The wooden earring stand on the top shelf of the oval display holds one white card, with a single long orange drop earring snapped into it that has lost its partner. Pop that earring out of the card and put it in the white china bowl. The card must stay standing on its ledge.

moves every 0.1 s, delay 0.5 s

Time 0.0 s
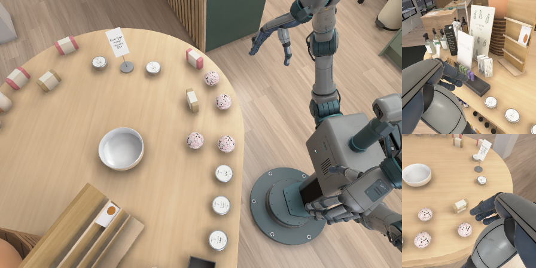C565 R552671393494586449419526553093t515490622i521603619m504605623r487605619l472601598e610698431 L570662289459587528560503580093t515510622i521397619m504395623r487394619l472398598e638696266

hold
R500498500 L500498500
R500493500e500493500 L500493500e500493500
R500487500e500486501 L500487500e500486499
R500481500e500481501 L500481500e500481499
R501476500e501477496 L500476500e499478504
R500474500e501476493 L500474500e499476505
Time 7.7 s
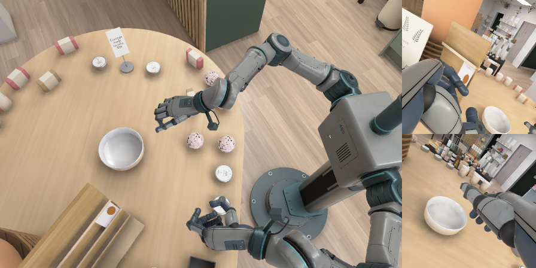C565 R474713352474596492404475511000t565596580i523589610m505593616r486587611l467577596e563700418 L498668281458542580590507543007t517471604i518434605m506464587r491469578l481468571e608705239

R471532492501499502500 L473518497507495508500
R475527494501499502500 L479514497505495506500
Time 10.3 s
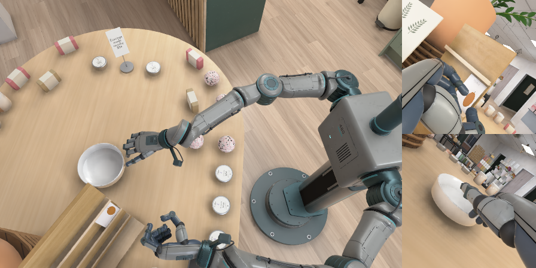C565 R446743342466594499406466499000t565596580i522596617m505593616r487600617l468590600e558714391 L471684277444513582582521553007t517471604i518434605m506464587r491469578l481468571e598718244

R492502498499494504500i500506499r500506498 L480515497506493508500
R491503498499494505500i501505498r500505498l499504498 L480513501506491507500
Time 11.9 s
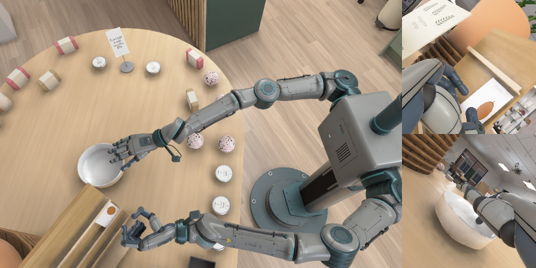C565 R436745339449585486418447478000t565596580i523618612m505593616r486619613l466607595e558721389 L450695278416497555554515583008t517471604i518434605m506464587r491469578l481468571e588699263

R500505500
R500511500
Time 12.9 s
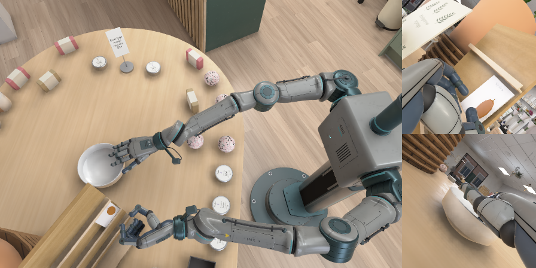C565 R436752338448585486419447476000t565596580i523618612m505593616r486619613l465608594e558723390 L449696279415499553553514584008t517471604i518434605m506464587r491469578l481468571e587697265

R511498500504501495500
R511498500504501495500
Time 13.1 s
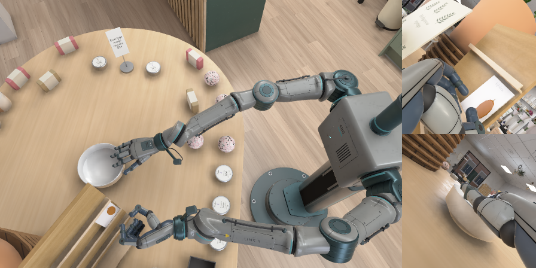C565 R438752338451586488417449476000t565596580i523618612m504594616r486619613l465608594e557723392 L449696279415499553553514584008t517471604i518434605m506464587r491469578l481468571e587698265

R512498501504501495500
R514498501503501496500
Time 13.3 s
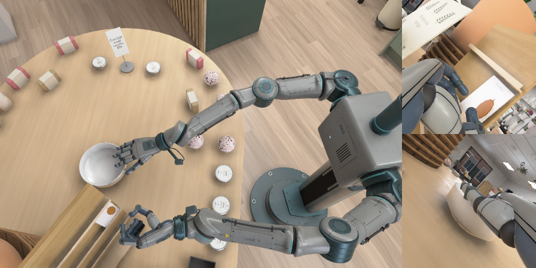C565 R440752339454588491416453475000t565596580i523618612m504594616r486619613l465608594e557722395 L449696279415499553553514584008t517471604i518434605m506464587r491469578l481468571e587698265

R520498500502501497500
R526499498501501498500e501496525
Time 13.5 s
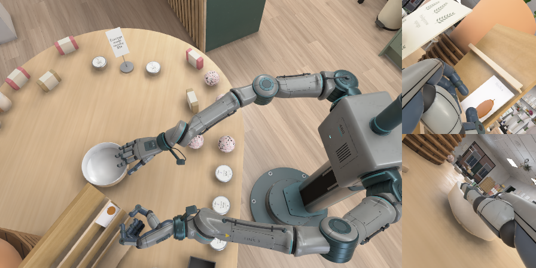C565 R442752339457590493414456474000t565596580i523618612m504594616r486619613l465608594e557720396 L449696279415499553553514584008t517471604i518434605m506464587r491469578l481468571e587698265

R529499498501502499500
R530499498500502499500
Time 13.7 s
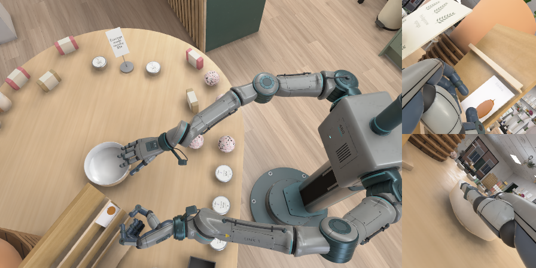C565 R445751339460592496412460474000t565596580i523618612m504594616r486619613l465608594e557719397 L449696279415499553553514584008t517471604i518434605m506464587r491469578l481468571e587698265

R530499498500502499500
R530500498501502499500
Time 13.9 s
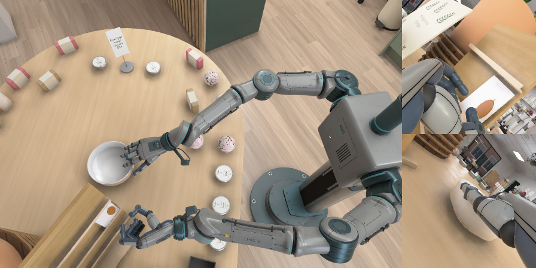C565 R449751339462592498411463474000t565596580i523618612m504594616r486619613l465608594e557717401 L449696279415499553553514584008t517471604i518434605m506464587r491469578l481468571e587698265

R529499498501502499500
R529499498501502499500e503498513
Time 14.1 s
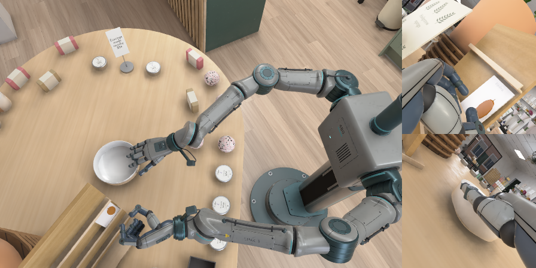C565 R455751339462593499410463475000t565596580i523618612m504594616r486619613l465608594e557716407 L449696279415499553553514584008t517471604i518434605m506464587r491469578l481468571e587698265

R529499498501503498500
R529500497
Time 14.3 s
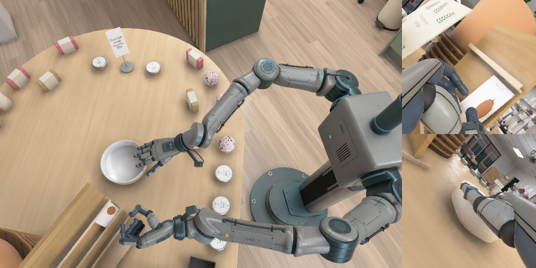C565 R462751338463593500410464477000t565596580i523618612m504594616r486619613l465608594e558715411 L449696279415499553553514584008t517471604i518434605m506464587r491469578l481468571e587698265

R527499498501502499500
R523497498501502499500
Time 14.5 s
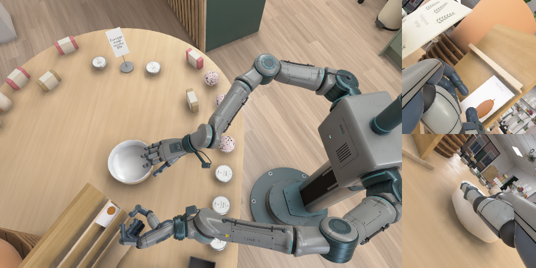C565 R468751338463593501409464478000t565596580i523618612m504594616r486619613l465608594e559713415 L449696279415499553553514584008t517471604i518434605m506464587r491469578l481468571e587698265

R510491499
R499483500
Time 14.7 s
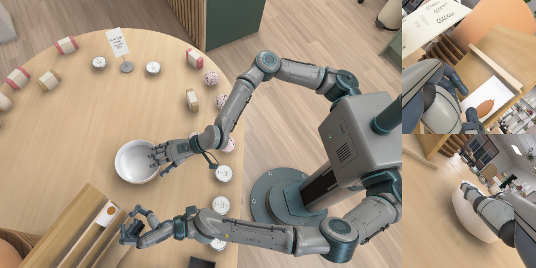C565 R475751338464593502409465479000t565596580i523618612m504594616r486619613l465608594e560713417 L449696279415499553553514584008t517471604i518434605m506464587r491469578l481468571e587698265

R497472503e502492501
R502465509500500500500e505490508
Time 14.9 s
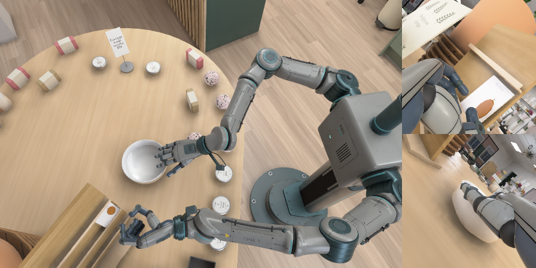C565 R480751337464593503408465481000t565596580i523618612m504594616r486619613l465608594e560712419 L449696279415499553553514584008t517471604i518434605m506464587r491469578l481468571e587698265

R508466525499501502500e510491524
R513472540498502503500
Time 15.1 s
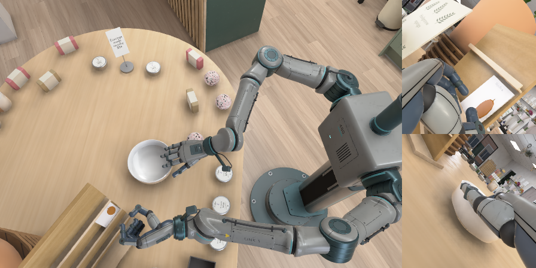C565 R483749337464593504408466481000t565596580i523618612m504593616r486619613l465608594e561710419 L449696279415499553553514584008t517471604i518434605m506464587r491469578l481468571e587698265

R514477549497502504500
R514480551497502504500
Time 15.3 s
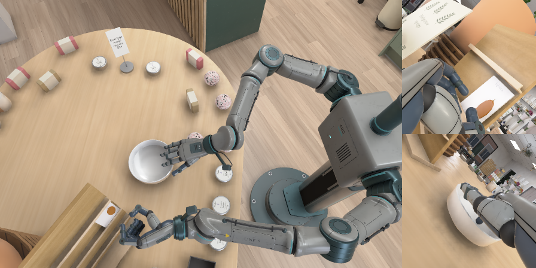C565 R483744337465593504408466481000t565596580i523618612m504593616r486619613l465608594e561708419 L449696279415499553553514584008t517471604i518434605m506464587r491469578l481468571e587697265

R514481551497502503500e527505543
R515481551497503503500e530507541
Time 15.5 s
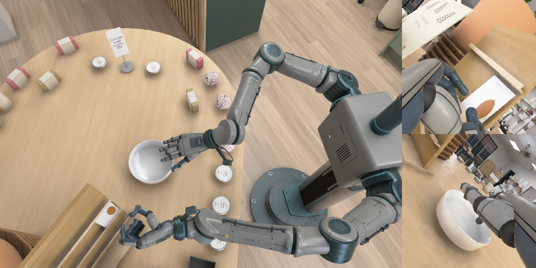C565 R484736342463593503408465482000t565596580i523618612m504593616r486619613l465608594e563706424 L449696279415499553553514584008t517471604i518434605m506464587r491469578l481468571e587698265

R515481551498503503500e532510539
R515480551498502504500
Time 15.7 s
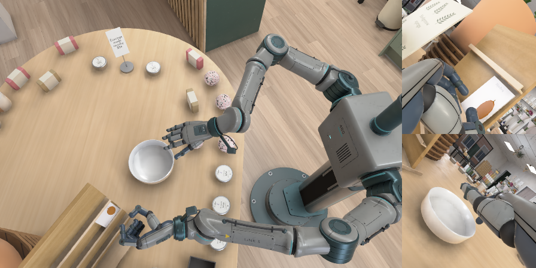C565 R487732349461592502409462484000t565596580i523618612m504593616r486619613l465608594e565706429 L449696279415499553553514584008t517471604i518434605m506464587r491469578l481468571e587697265

R514481551497502503500
R513482548497502503500
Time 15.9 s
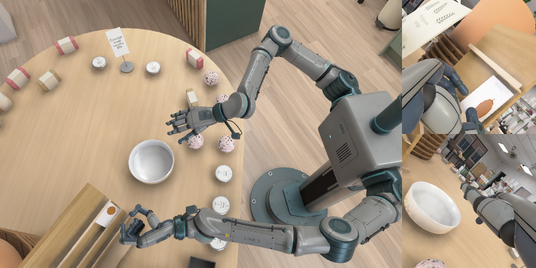C565 R490727363458591500410458487000t565596580i523618612m504593616r486619613l465608594e573706443 L449696279415499553553514584008t517471604i518434605m506464587r491469578l481468571e587698265

R511486538498502502500
R508490526499502502500
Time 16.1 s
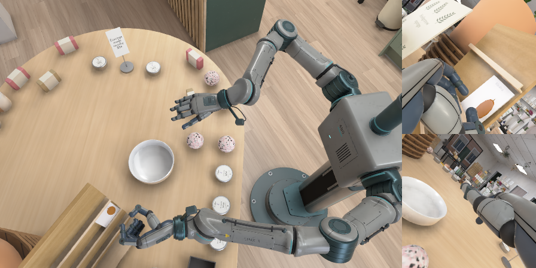C565 R494722374455589499411455489000t565596580i523618612m504593616r486619613l465608594e580708452 L449696279415499553553514584008t517471604i518434605m506464587r491469578l481468571e587698265

R503495512
hold
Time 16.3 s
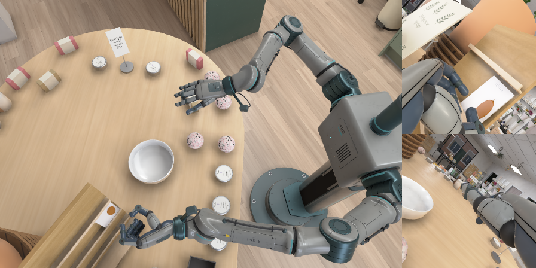C565 R497718385453588498412453492000t565596580i523618612m504593616r486619613l465608594e588710459 L449696279415499553553514584008t517471604i518434605m506464587r491469578l481468571e587698265

R499500500
hold
